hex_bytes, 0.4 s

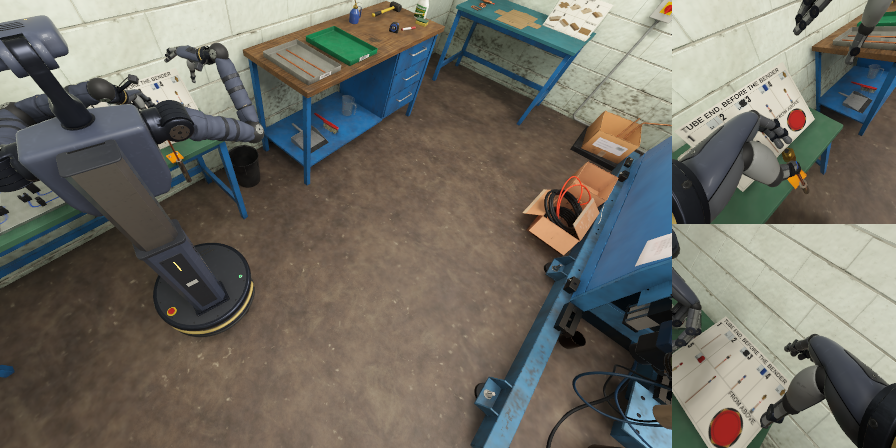R -607 680 1209, -55 82 16, -79 -57 23, 96, tips 15 -12 123, 21 106 124, 4 106 125, -13 107 122, -28 104 102. L -696 768 1031, 35 92 15, 35 2 -94, 27, tips 16 -26 124, 24 -67 125, 6 -69 125, -10 -43 56, -23 -42 51. Base. Camera 1050, 7 83 56, 100 -8 0

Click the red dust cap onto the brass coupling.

80080080080080080000080080080080080080080080080080080080080080080072A7364CB7EF7CE817A6F7FF80C8008007ED8008007EF80D80181584080B820835800800800
